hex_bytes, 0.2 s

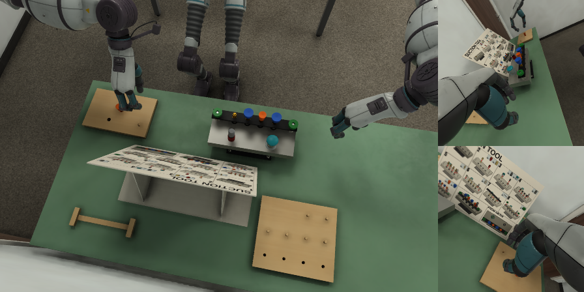R -285 837 491, 0 100 0, -19 0 -98, 36, tips 22 30 153, 33 86 155, 9 87 154. L 346 816 364, 0 100 0, 97 0 24, 29, tips 21 -33 153, 33 -82 155, 9 -83 154. Base. Camera 1772, -3 93 36, 100 3 0

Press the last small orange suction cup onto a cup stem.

651814879800800800B1F800800800800800800800800800800800800800800800C23800800800800800800800800800800800800
